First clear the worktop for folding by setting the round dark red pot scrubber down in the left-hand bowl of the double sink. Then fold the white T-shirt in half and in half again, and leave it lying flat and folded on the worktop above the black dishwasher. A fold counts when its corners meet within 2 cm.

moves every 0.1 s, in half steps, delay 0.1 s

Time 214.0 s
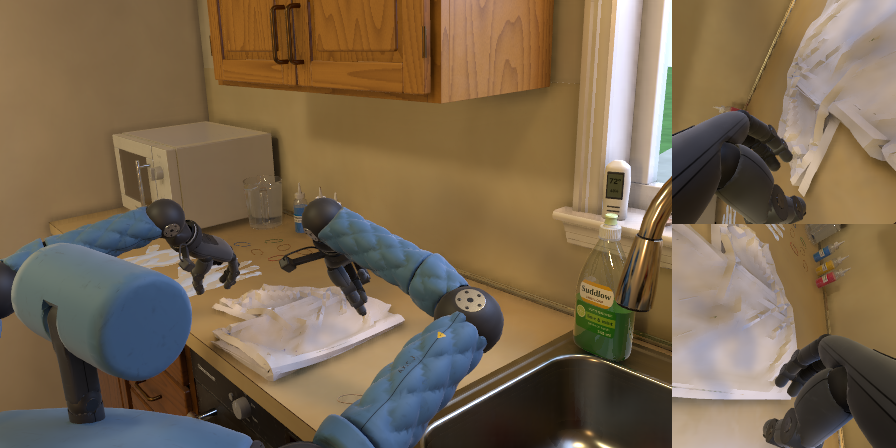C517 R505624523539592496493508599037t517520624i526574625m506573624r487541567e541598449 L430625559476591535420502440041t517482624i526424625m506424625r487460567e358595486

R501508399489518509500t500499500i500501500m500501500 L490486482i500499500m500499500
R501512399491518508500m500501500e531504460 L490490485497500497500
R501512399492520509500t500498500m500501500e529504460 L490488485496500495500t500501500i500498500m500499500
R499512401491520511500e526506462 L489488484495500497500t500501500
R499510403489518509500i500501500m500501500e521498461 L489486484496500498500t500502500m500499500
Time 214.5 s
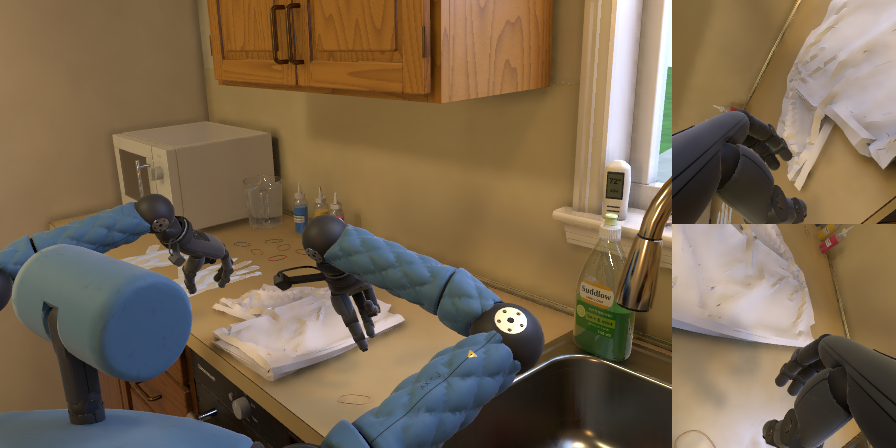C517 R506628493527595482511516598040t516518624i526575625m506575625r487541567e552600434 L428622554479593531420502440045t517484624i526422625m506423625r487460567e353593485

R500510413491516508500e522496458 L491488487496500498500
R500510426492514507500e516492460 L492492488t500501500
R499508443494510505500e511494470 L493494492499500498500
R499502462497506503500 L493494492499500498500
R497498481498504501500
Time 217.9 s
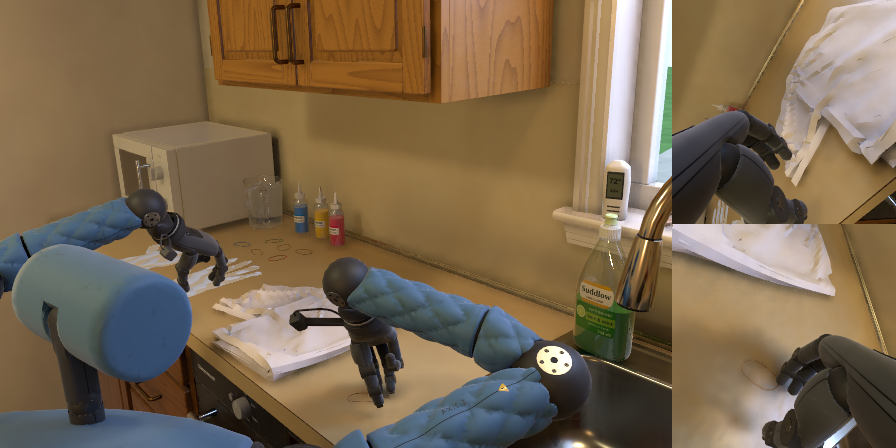C517 R514641478520595474521522595041t516518624i526576624m506576625r487541567e561606420 L426621552481594528420502440046t517485624i526422625m506422625r487460567e351592485

R539498527
R536498530e500502500
R534498531500500500500e498500504
R533498530e498500504 L499496498
R531498526i500503500e498502507
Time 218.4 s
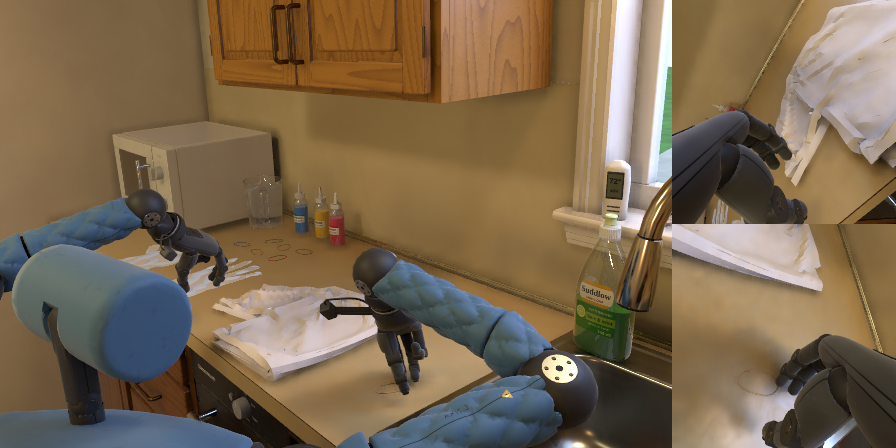C517 R523641486519595474521522595041t516518624i526574625m506576625r487541567e561608419 L426621552481594528420502440046t517485624i526422625m506422625r487460567e351592485

R526498525
R520498520
R512498514i500503500
R505498506
hold
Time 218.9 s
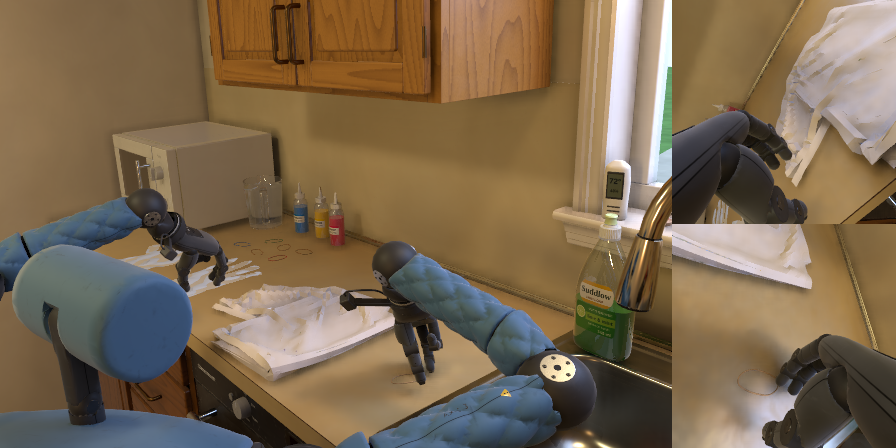C517 R530641493519595474521522595041t516518624i526575624m506576625r487541567e561608420 L426620552481594529420502440046t517485624i526422625m506422625r487460567e351592485

hold
hold
R499498498500492500500
R498498501500482500500
R501498504500474500500
R502498506500470500500i500503501
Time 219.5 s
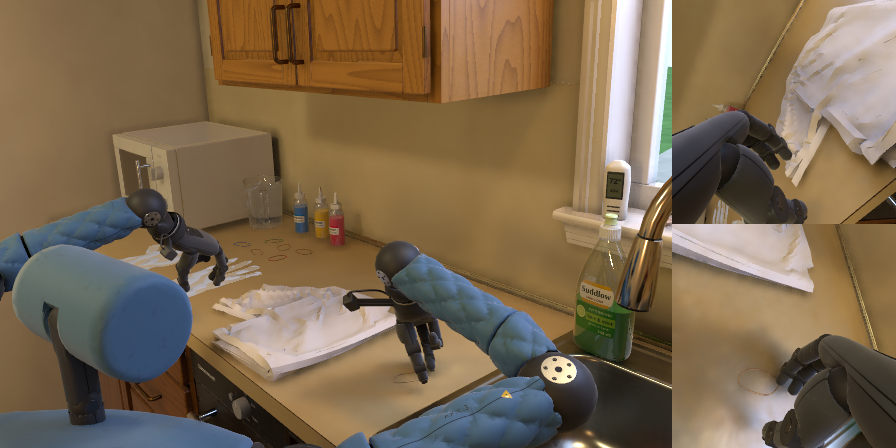C517 R531641493521595475515522596041t516518624i526576624m506576625r487541567e561609419 L426620552481594528420502440046t517485624i526422625m506422625r487460567e351592485

R502498506499468498500
R501498504500468500500
R501500504500474500500
R500500503500482500500
hold
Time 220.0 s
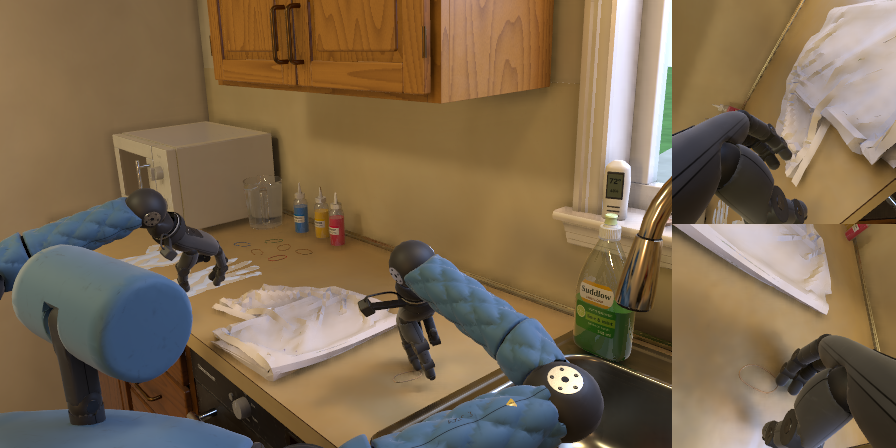C517 R532641495527595483486522597041t516518624i526575625m506576625r487541567e563611417 L426620552481594529420502440046t517485624i526422625m506422625r487460567e351592485

hold
hold
R497490500 L499500493499500496500
R496478501 L502504487498500491500
R494464505i500501500 L504508480497502487500
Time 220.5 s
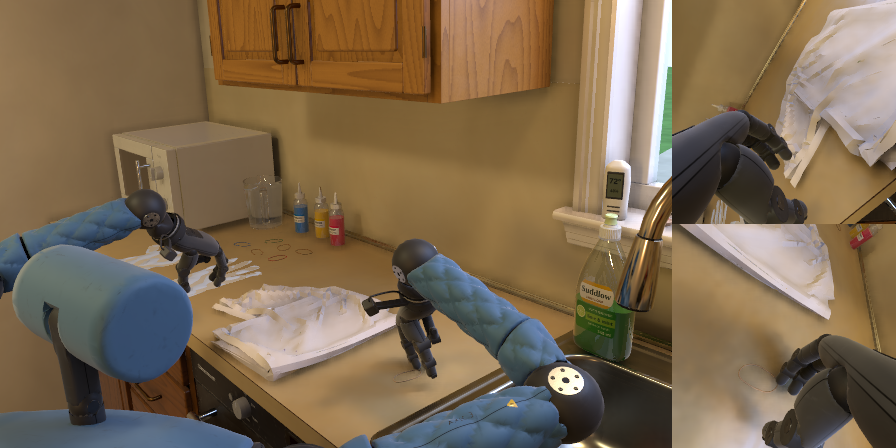C517 R532639496528595483484522596043t516518624i526578625m506576625r487541567e562610418 L427621551483595528420504440046t517485624i526422625m506422625r487460567e350593485

R489456512502498499500i500498499 L505512475497502484500t500501500i500499500m500499500e473512499
R479456528505494496500i500497499e480468535 L505514472496502480500
R469462547508490493500t500501500i500499500 L507516471495502478500t500502500i500498500m500498500
R461468568512486490500i500499500m500499500 L508516472494502481500t500501500
R455476580514484488500i500498500 L509518474494502481500t500502500i500498500m500498500
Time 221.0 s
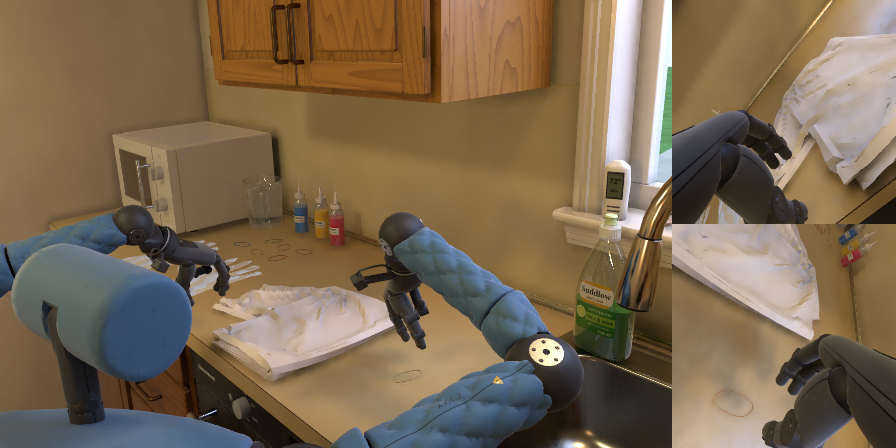C517 R526629507533594490478518596041t516518624i526576625m506575625r487541567e557603427 L430626544500597524421515441050t517486624i527420625m506420625r487460567e341597485

R452478586515482487500t501504500m500498500 L508516472496502480500
R451480587515482487500t500501500i500498500 L507514471496502480500t500502500i500498500m500498500
R449482588516482489500t500504500i500498500m500498500e451482563 L508514472494502481500
R450484590516482489500t500499500i500501500m500499500 L508516475493502482500
R449488588518480487500t500499500i500499500 L506516476495502485500t500501500
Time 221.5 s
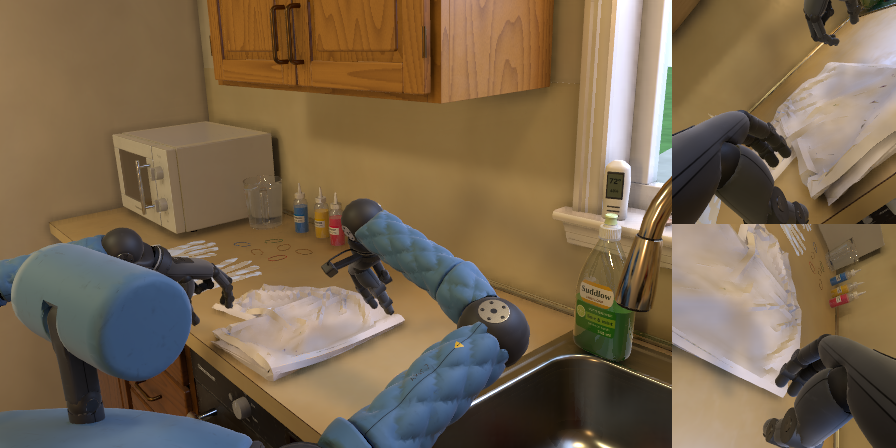C517 R514625530542590507465509593036t517521624i526573625m506573625r487541567e547599441 L433630538517597520423525441053t516488624i527418625m506418625r487460567e335601484

R449496588518480487500t500499500 L503520482498502489500
R448504587518480487500i500499500 L501520486
R448510587518480487500 L497520490
R447512585520480486500e441512551 L497518490
R447514585520480486500e437512549 L497520490499500498500
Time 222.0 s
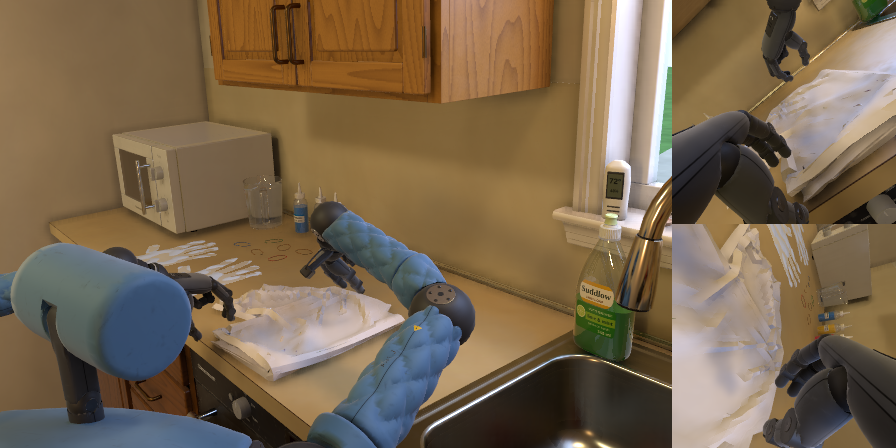C517 R501626555549582528449501586036t517520624i526573625m506573625r487541567e533600456 L434636534523595519424530442054t516489624i527418625m506418625r487460567e331606484

R448516581518480487500 L495520491e496510501
R454518576515482490500 L493520492
R461514562512486492500 L497514490
R469516550508490493500 L495518488
R476514539 L497514490
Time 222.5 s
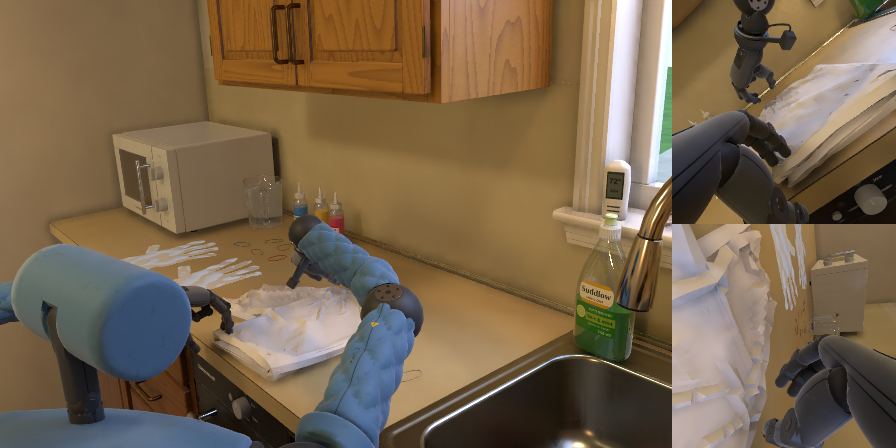C517 R488630576551573546436497577036t517520624i526573625m506573625r487541567e516604467 L433642532524595518425530442054t516489624i527418625m506418625r487460567e329608484

R482512528504498499500 L495512491
R487508516 L498508491
R494504508 L499506493
R497500503
R499500498
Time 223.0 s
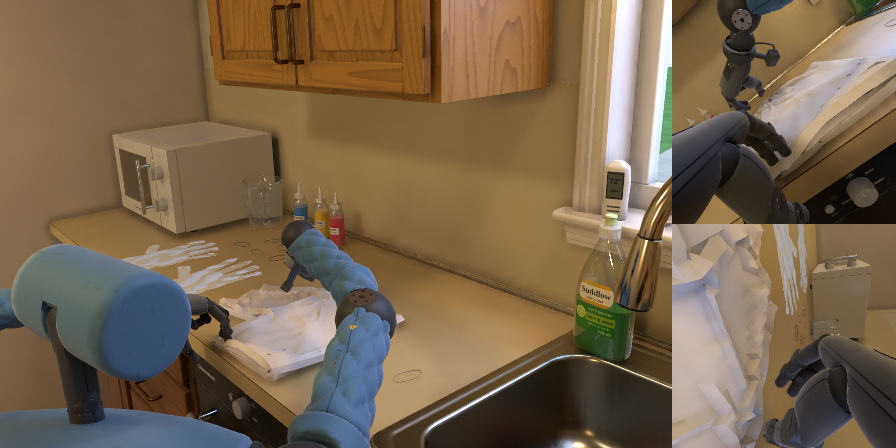C517 R484633583551571548435496576036t517520624i526573625m506573625r487541567e507607472 L432645530524595518425530441055t516489624i527418625m506418625r487460567e327610484

hold
L500498497
hold
Li500500499m500499499
R502498493
hold
R503496495 L500498497
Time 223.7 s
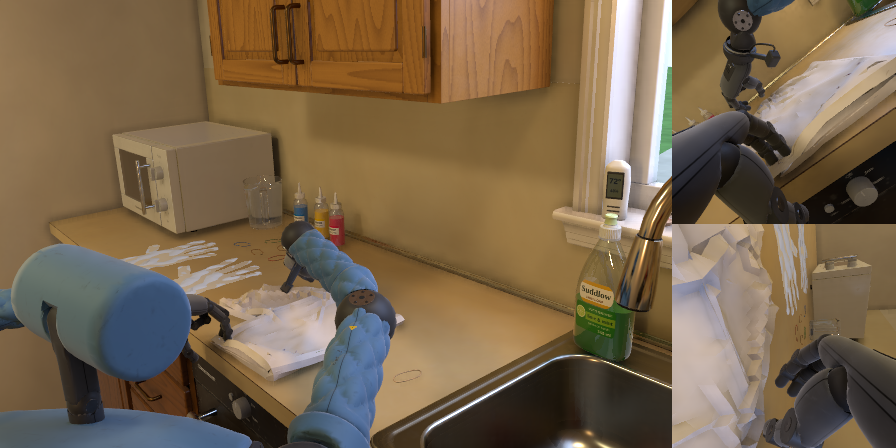C517 R484634582551571548435496576036t517520624i526573625m506573625r487541567e507607472 L432645530524595518425530441055t516489624i527417624m506417624r487460567e327610483

Lm500501501
Li500501501
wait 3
R499506496 Li500501500
R496516495 L500500497
R495522494
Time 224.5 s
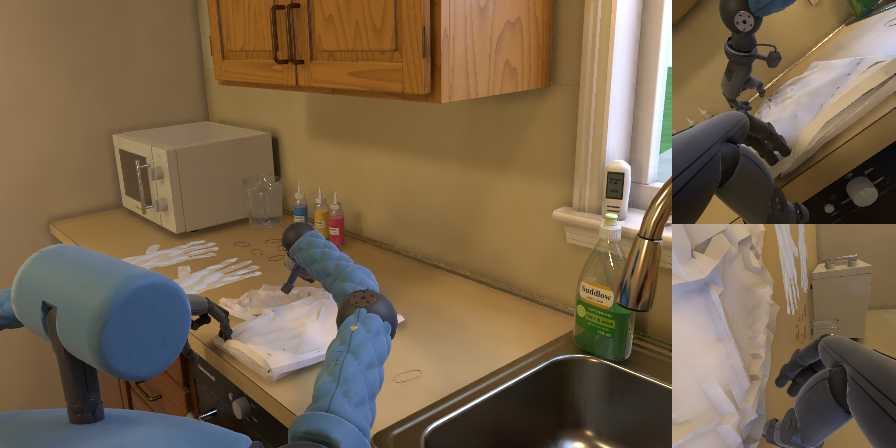C517 R484635582551571548435496576036t517520624i526573625m506573625r487541567e507608472 L432645530524595518425530441055t516489624i527417625m506417625r487460567e327610483

R493524495 Li500501500
R495520497 Lm500500499
R495516497
R495510497
R497506497
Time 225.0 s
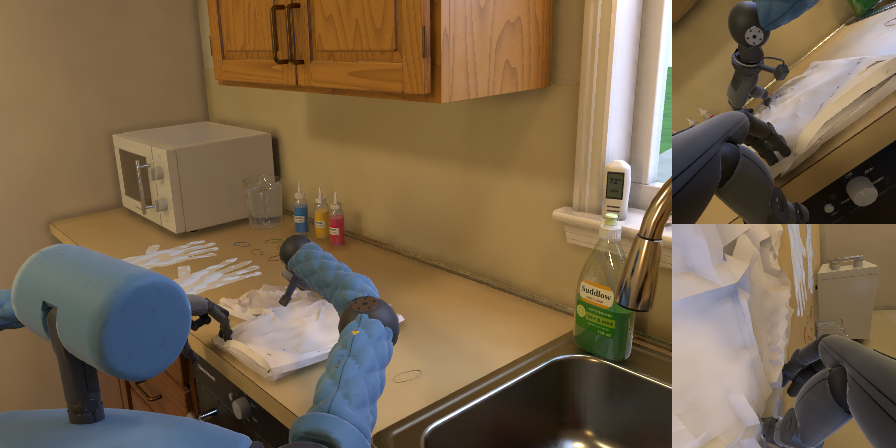C517 R483641582551571548435496576036t517520624i526573625m506573625r487541567e508611472 L432645530524595518425530441055t516489624i527417625m506417624r487460567e327610483

Li500502500
Lm500500501
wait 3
R500498497
R499500498
R496500498
R494498500
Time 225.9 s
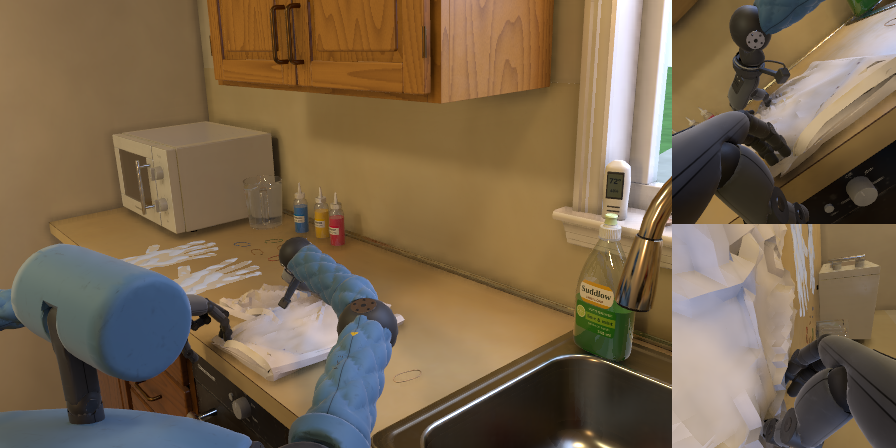C517 R482642583551571548435496576036t517520624i526573625m506573625r487541567e507611472 L432645530524595518425530441055t516489624i527417625m506417625r487460567e327610483

R491498502 Li500502499m500501499
R489498502
R489496502i500501500
R491496502 Li500501500
R491498502
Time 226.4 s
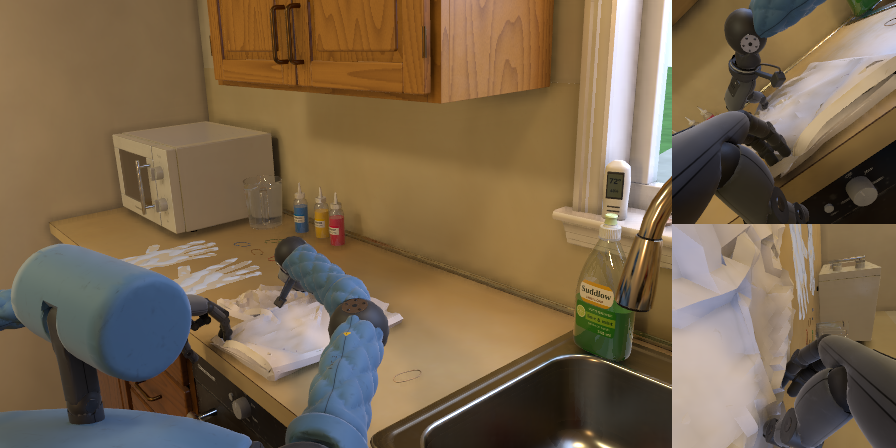C517 R480642584551571548435496576037t517520624i526573625m506573625r487541567e503612473 L432645530524595518425530441054t516489624i527418624m506418624r487460567e327610483

R496498501 Lm500499501
hold
Li500501501
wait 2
R500488494
R502478493
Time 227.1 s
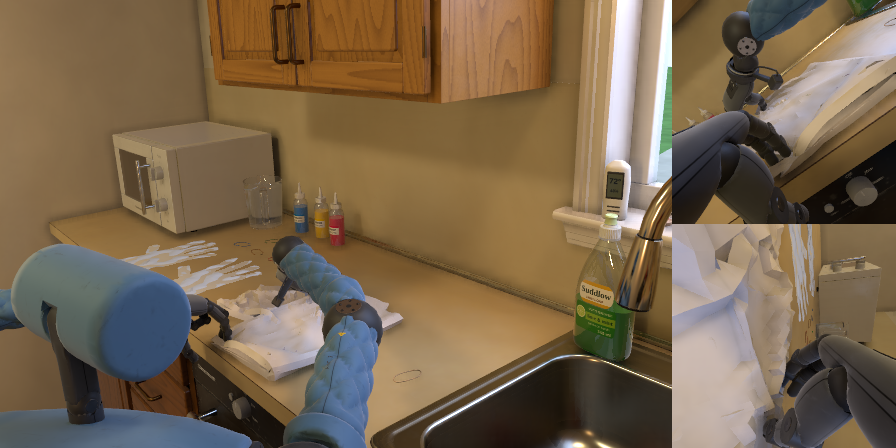C517 R479642585551571548435496576037t517520624i526573625m506573625r487541567e502612474 L432645530524595518425530441055t516489624i527418625m506417625r487460567e327610483

R505466490500502500500
R508464488498504501500
R517468477494510505500
R528476468489516509500
R537484460488520513500
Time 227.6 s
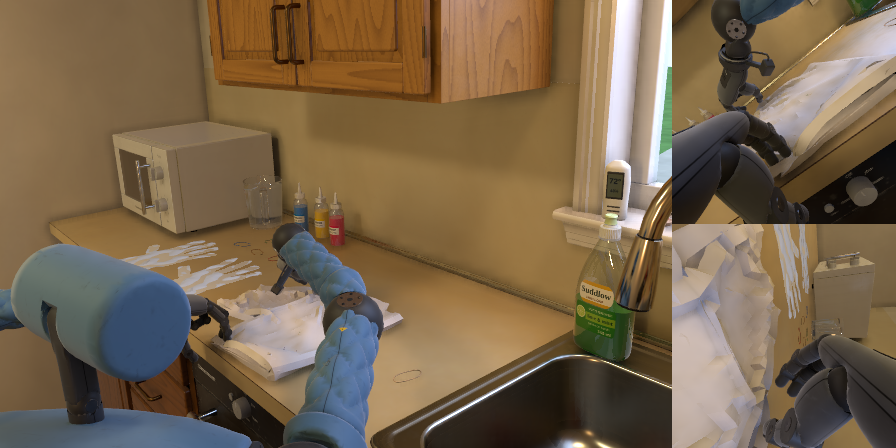C517 R481635583552573544438496578037t517520624i526573625m506573625r487541567e502608473 L431645530524595518425530441055t516489624i527418625m506417625r487460567e327610483

R540492458485524516500e519484492
R539498459483524514500
R534502463486520512500 Li500500499
R523514472491514508500
R514522483495508504500
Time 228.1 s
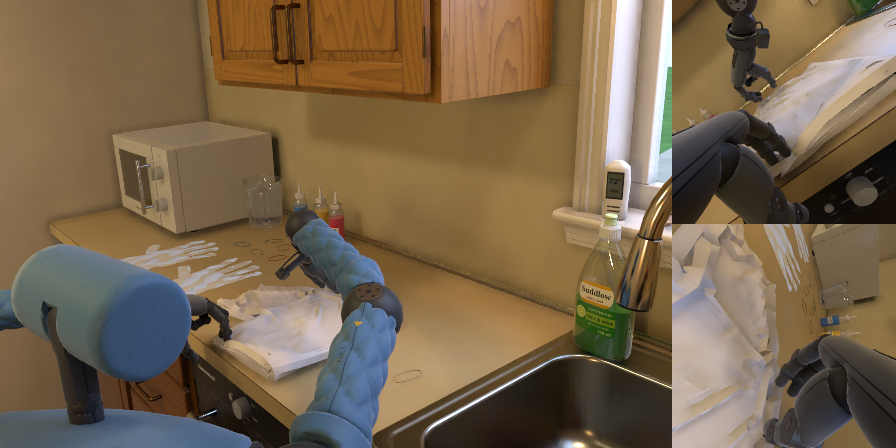C517 R491634572549584524455501589037t517520624i526573625m506573625r487541567e510604470 L431645530524595518425530441055t516489624i527418625m506417625r487460567e327611483

R507524489
R503520492 Lm500501499
R500514494
R499508496
Li500500501
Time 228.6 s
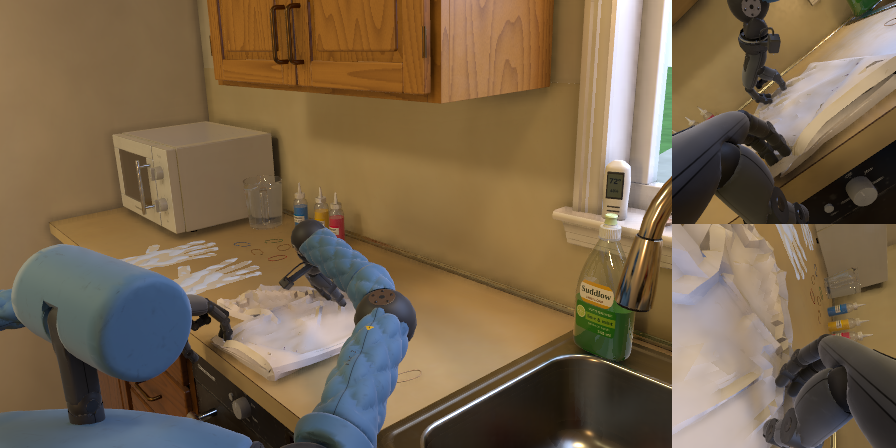C517 R493640570548585520458502591037t517520624i526573625m506573625r487541567e514607469 L432645530524595518425530441055t516489624i527417624m506418624r487460567e327611484

hold
Lm500500501
Li500501500
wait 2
R497498497
hold
Lm500499500
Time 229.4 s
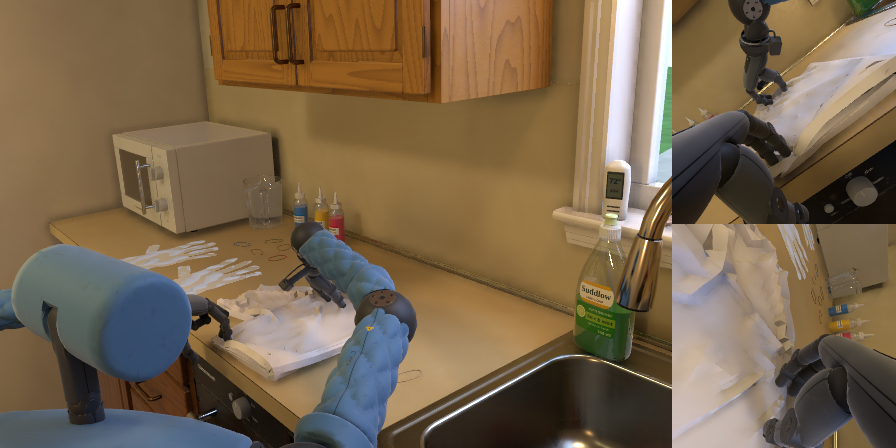C517 R492640570548585520458502591037t517520624i526573625m506573625r487541567e514607469 L432645530524595518425530441055t516489624i527418625m506417625r487460567e327611483

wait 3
R499498496
R498498494
R495498491
R494498490i500499500
R494498487
R494498487
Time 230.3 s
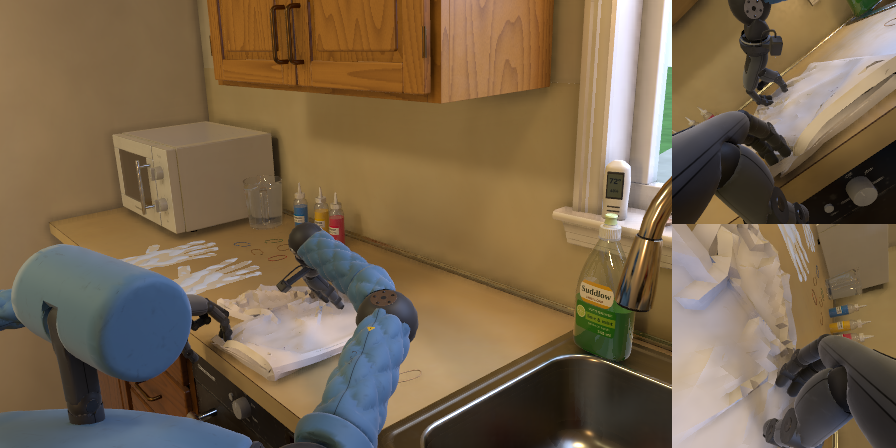C517 R491641569548585521458502591037t517520624i526573625m506573625r487541567e515607469 L432645530524595518425530441055t516489624i527418625m506417625r487460567e327611483

R495496488 Li500499500
R496498493 Li500499500
R498498494 Lm500501500
Li500501500m500501499
Ri500501500
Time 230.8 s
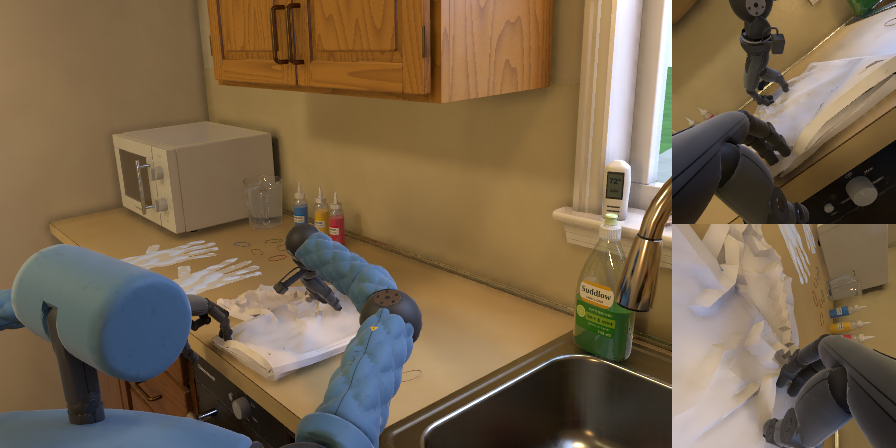C517 R490641567548585521458502591036t517520624i526573625m506573625r487541567e516606468 L432645530524595518425530441055t516489624i527417625m506418624r487460567e327611483

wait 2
Lm500500501
hold
R498498494
R495498494
R492496491
R487498488
R485498486
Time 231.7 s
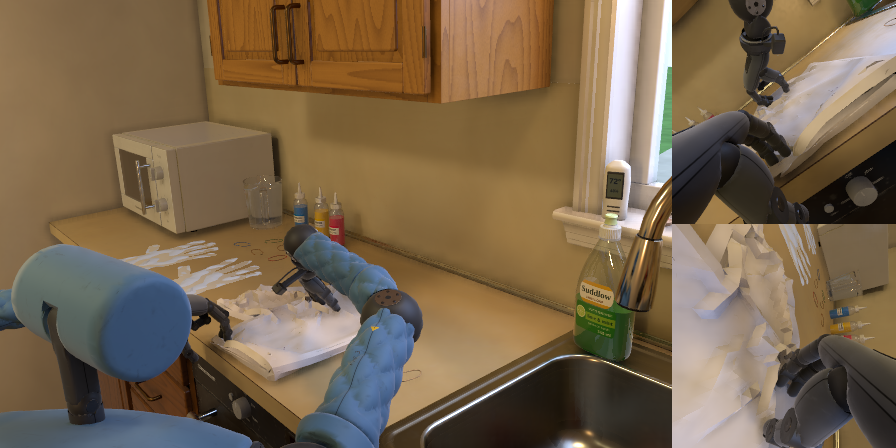C517 R489640566548585521458502591037t517520624i526574625m506573625r487541567e516606468 L432645530524595518425530441055t516489624i527418625m506418625r487460567e327611483

R484498485
R484498485i500499501
R485498486
R490496488
R492498491e494494500
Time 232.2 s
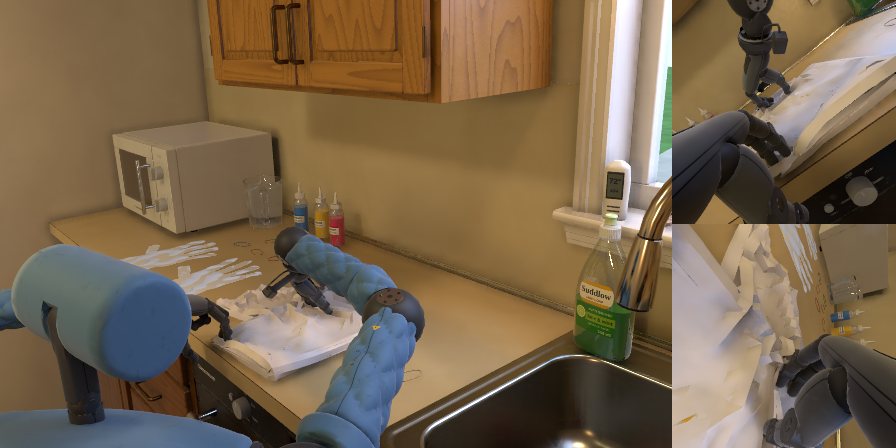C517 R485641563548585521458502591037t517520624i526573625m506573625r487541567e517606468 L432645530524595518425530441055t516489624i527418625m506418625r487460567e327611483

Ri500500499e493494501 Lm500499500
hold
hold
hold
R499496496
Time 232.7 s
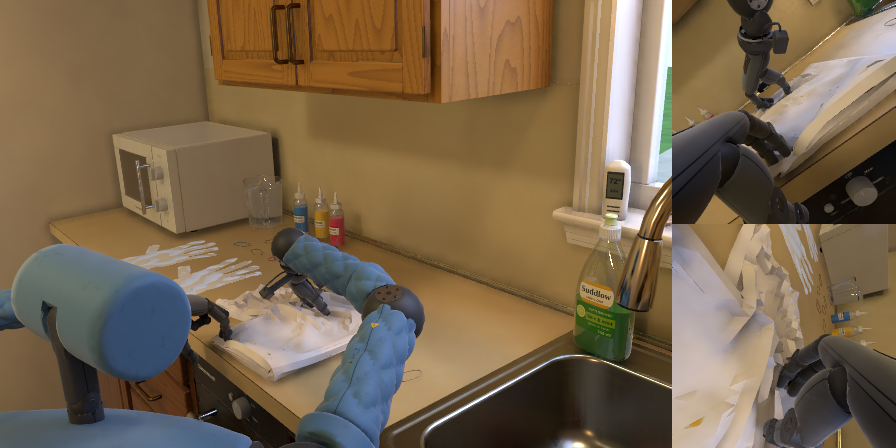C517 R484641562548585521458502591036t517520624i526573625m506573625r487541567e517604467 L432645530524595518425530441055t516489624i527418625m506417625r487460567e327610483

R499494496
R500488497
R502478499 Lm500501500
R502466499
R507458499500502503500
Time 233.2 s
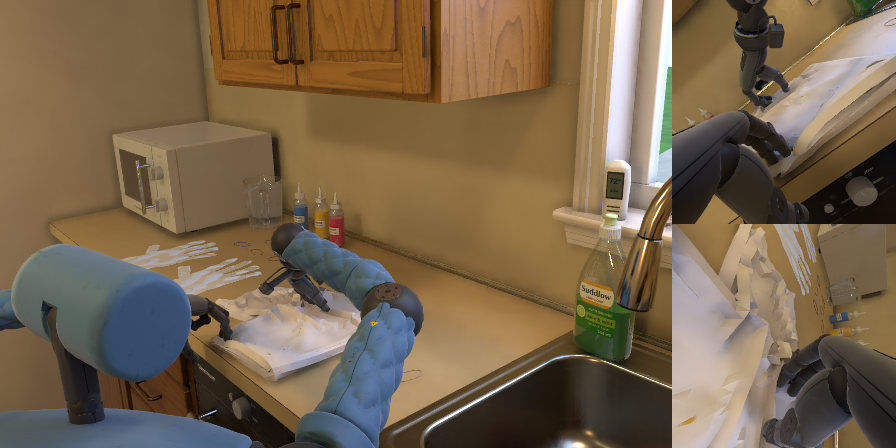C517 R484637562548585520458502591036t517520624i526573625m506573625r487541567e516603467 L432645530524595518425530441055t516489624i527418625m506417625r487460567e327610483

R517460498498506507500 Lm500500499
R527466498499512511500
R540476497499518517500
R550482497498522523500 Lm500500501
R556486497498524525500 Lm500500501
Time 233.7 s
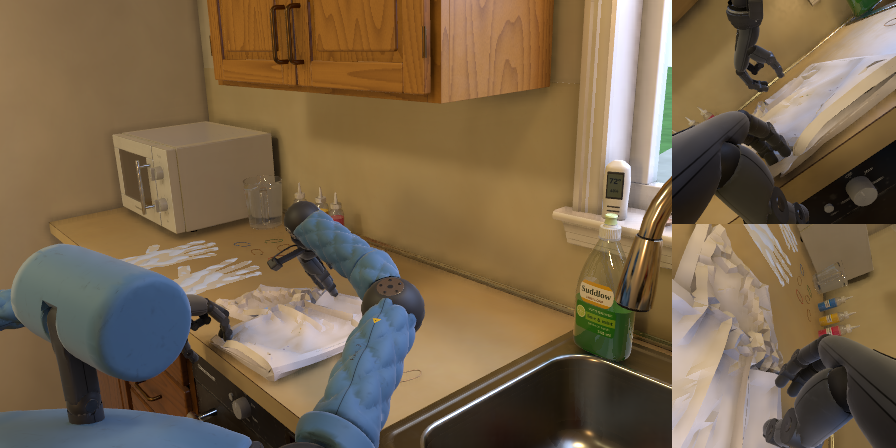C517 R492629562539591513470499595036t517520624i526573625m506573625r487541567e518601466 L432645530524595518425530441055t516489624i527418625m506417624r487460567e327610483

R556488494495524525500
R556488494497524524500
R557486496498524525500
R557486496498524525500
R554488496497524524500
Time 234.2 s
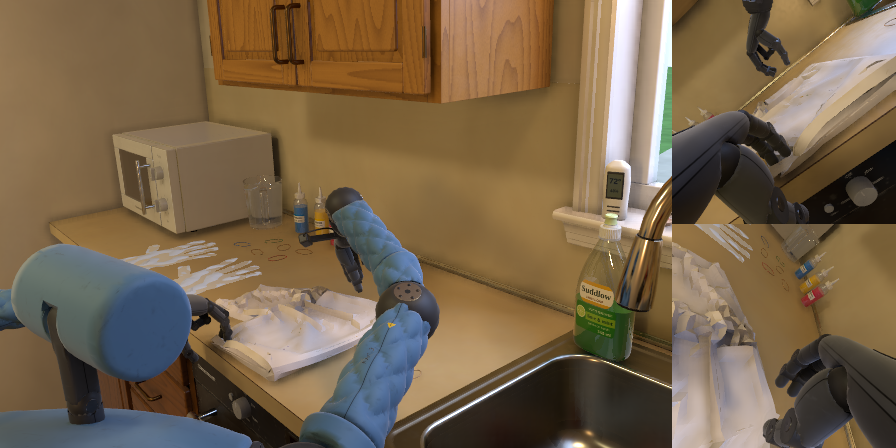C517 R507627562517598504493497600036t517520624i526573625m506573625r487541567e522602464 L432645530524595518425530441055t516489624i527418625m506417625r487460567e327610483

R551490495497524524500
R546490495497522521500
R537492494497516515500
R522492495501510510500
R509496495501504504500
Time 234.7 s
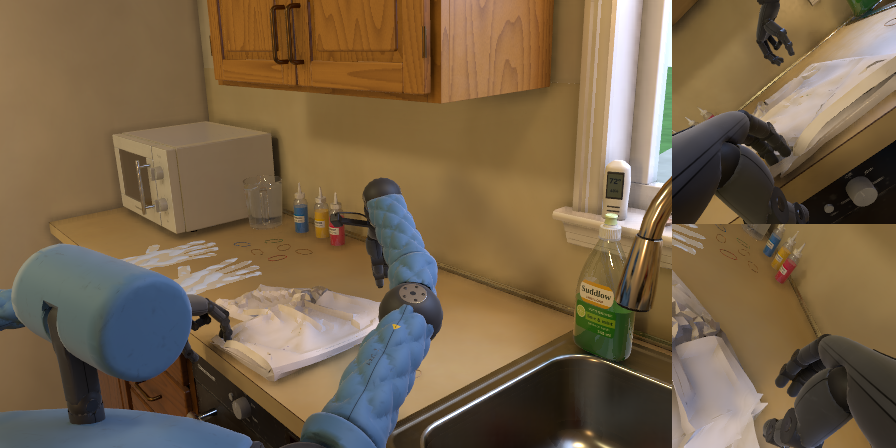C517 R518625561500600500511500599036t517520624i526573625m506573625r487541567e523602463 L432645530524595518425530441055t516489624i527418625m506417625r487460567e327610483

hold
R499498496 Li500500501
hold
hold
R490500498500496494500
R479502500501490489500e487494503 Li500500499
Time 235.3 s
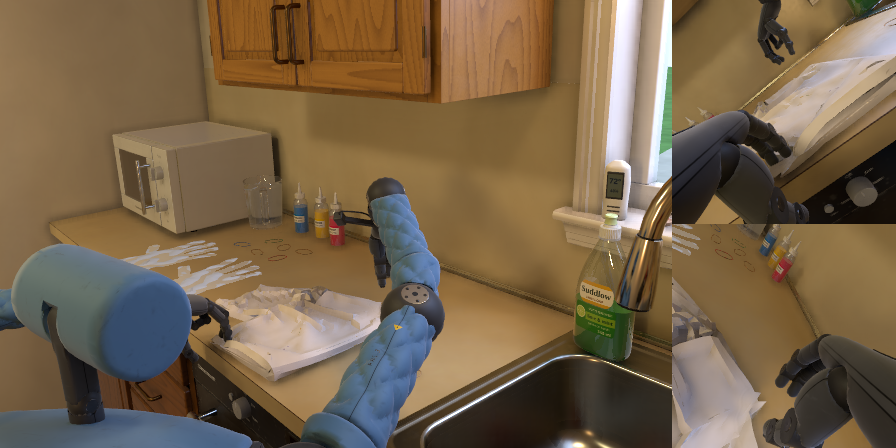C517 R518625561501600500510500600036t517520624i526573625m506573625r487541567e523602463 L432645530524595518425530441055t516489624i527418626m506417625r487460567e327610483

R465506499503482482500e493496504
R459506498503478476500 Li500499499
R455510499502476475500 L500500497
R453510501502474475500
R453512501503474473500
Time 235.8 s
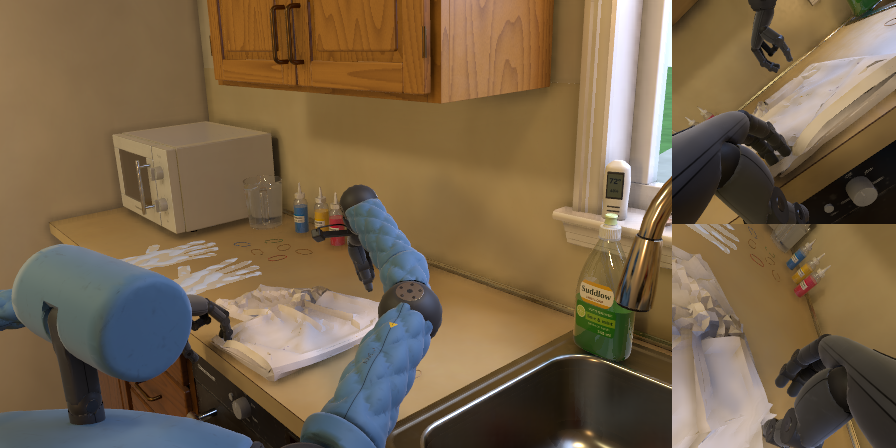C517 R509627562520598504492498600036t517520624i526573625m506573625r487541567e523601464 L432645530524595518425530441055t516489624i527417624m506417625r487460567e327611483

R455512499503476473500
R455510499503476476500
R455510499503474476500
R457514500503476476500 Li500501501
R459516498503478476500
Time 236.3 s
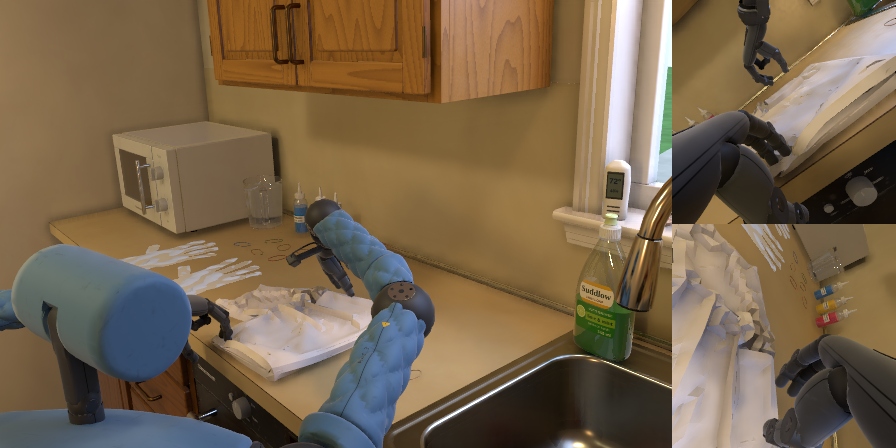C517 R497631563541590514468500595036t517520624i526573625m506573625r487541567e520602465 L432645530524595518425530441055t516489624i527417624m506417625r487460567e327611484

R468522496501484483500
R478530495501490492500e494508505
R489532496
R495526497
R497518497
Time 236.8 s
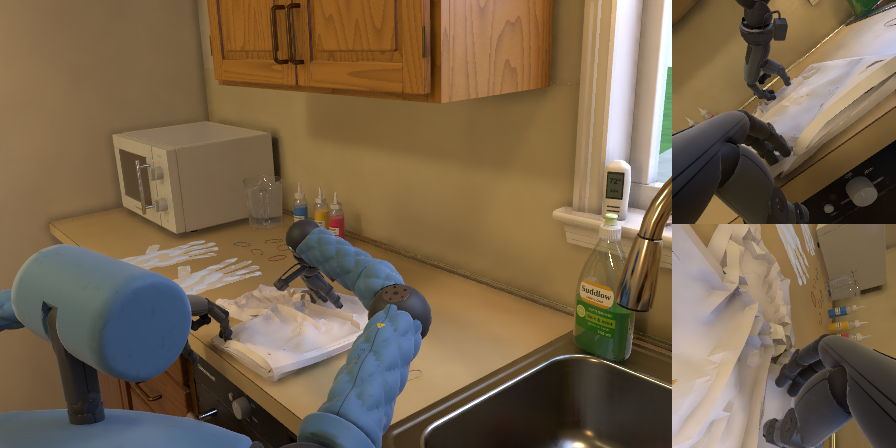C517 R491639563548585520458502591036t517520624i526573625m506573625r487541567e519604466 L432645530524595518425530441055t516489624i527418625m506417625r487460567e327611484

R500510497 Lm500501500
R503502497 Li500500499
R506500500
R512498505
R516498507
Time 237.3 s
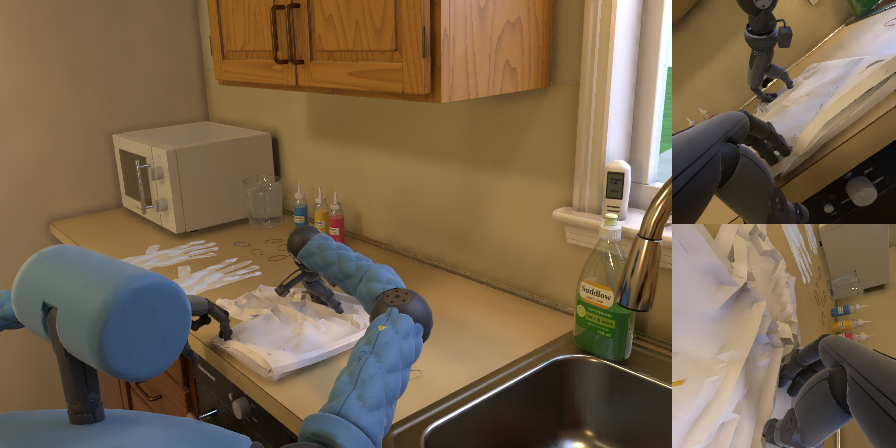C517 R492641564548585520458502591036t517520624i526573624m506573625r487541567e520605466 L432645530524595518425530441055t516489624i527417624m506417625r487460567e327611484

R519498510 Li500501500m500500499
R520498512i500501500
R519498510
R519498507
R516498507 Li500501501
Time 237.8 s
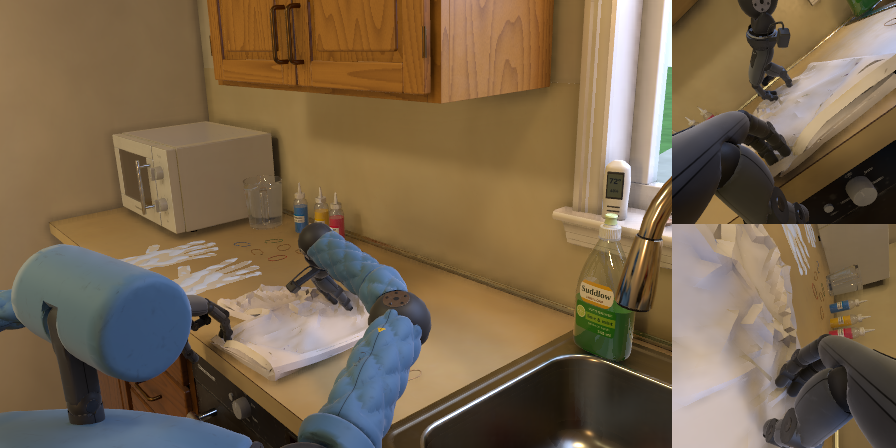C517 R496641567548585520458502591036t517520624i526573624m506573625r487541567e519606467 L432645530524595518425530441055t516489624i527417624m506417624r487460567e327611484

R512498505i500501501 Lm500501501
hold
R502498499
hold
hold
Ri500501500
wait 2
R500490497
R500480494i500501500
